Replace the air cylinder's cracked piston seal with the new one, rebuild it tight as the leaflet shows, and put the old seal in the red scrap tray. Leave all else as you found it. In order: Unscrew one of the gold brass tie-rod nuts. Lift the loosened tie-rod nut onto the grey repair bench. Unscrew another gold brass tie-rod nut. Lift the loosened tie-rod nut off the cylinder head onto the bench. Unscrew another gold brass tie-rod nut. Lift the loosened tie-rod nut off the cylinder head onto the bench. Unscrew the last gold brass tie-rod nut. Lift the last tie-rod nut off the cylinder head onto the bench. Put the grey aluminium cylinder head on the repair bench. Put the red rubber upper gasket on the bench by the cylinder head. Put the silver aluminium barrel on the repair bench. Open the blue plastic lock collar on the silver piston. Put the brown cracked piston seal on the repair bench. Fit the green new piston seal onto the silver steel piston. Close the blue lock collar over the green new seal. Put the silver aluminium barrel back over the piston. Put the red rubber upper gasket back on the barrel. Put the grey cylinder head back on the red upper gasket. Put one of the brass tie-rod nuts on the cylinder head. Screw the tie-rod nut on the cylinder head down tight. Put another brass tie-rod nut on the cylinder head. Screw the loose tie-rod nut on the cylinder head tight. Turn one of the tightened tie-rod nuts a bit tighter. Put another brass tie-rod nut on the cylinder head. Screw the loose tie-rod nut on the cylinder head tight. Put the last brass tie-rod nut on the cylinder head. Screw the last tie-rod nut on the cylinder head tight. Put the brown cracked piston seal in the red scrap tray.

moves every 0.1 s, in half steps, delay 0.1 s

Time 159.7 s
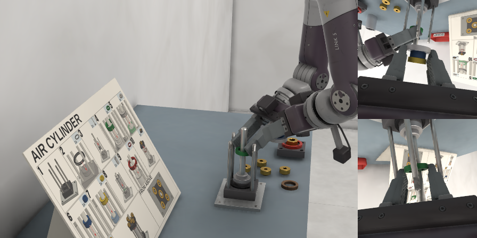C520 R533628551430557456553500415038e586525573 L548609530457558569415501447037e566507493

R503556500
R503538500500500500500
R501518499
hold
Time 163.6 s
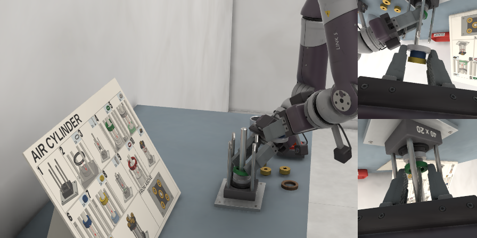C520 R533638551431557456554500416037e584537573 L549609530457558569415501447037e566507493

R497508497
R497508497499500501510
R497508497500500500505
hold
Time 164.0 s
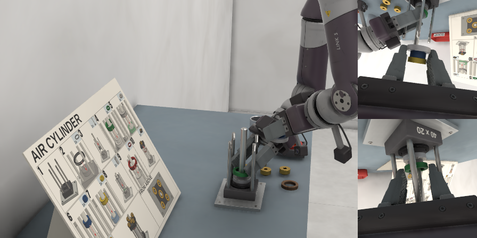C520 R533638551430557456554500416040e584538573 L549609530457558569415501447037e566507493

hold
hold
hold
hold
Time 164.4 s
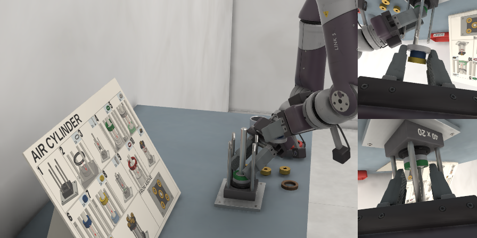C520 R532639550431557456554500416042e583538573 L548609530457558569415501447037e566507493

hold
hold
hold
hold
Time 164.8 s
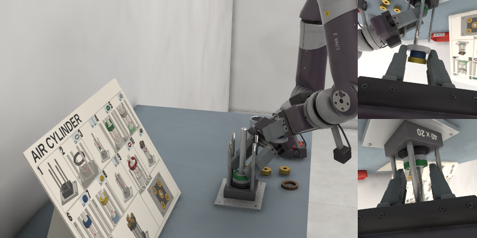C520 R533639550431557456554500416042e584538573 L548609530457558569415501447037e566507493

R526500517
R551500532
R564500539
R566494539
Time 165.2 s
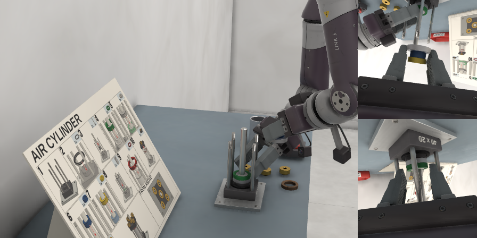C520 R537639554431557456554500416042e585538577 L548609529457558569415501447037e566507493

R564470539
R559446538500502500500
R542432543500506500500
R525432548500514500500
